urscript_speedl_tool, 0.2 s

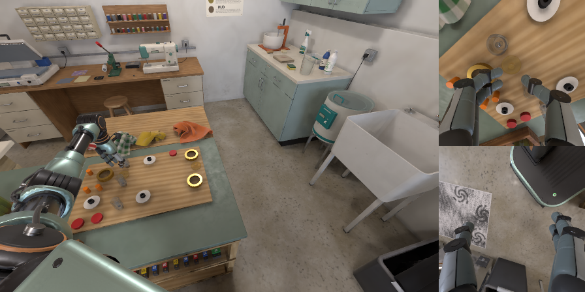R 281 949 -193, -2 98 -18, -50 15 85, 126, tips 0 -75 146, 12 74 147, -12 74 147. L -483 624 532, 0 100 -1, 92 0 -39, 31, tips 0 25 145, 12 -23 147, -12 -23 147. Base. Camera 1588, 0 69 72, 100 0 0

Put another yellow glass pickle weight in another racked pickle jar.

speedl(in_tool([0.000, 0.000, 0.000, 0.00, 0.00, 0.00]), a=5) # right
rq_move(0) # right
set_thumb([0.000, 0.000, 0.000]) # right
set_index([0.000, 0.000, 0.000]) # right
set_middle([0.000, 0.000, 0.000]) # right
speedl(in_tool([-0.009, -0.005, 0.172, 0.00, 0.00, 0.00]), a=5) # left
rq_move(193) # left
set_thumb([0.000, 0.000, 0.000]) # left
set_index([0.000, 0.000, 0.000]) # left
set_middle([0.000, 0.000, 0.000]) # left
set_base([0.000, 0.000, 0.00])
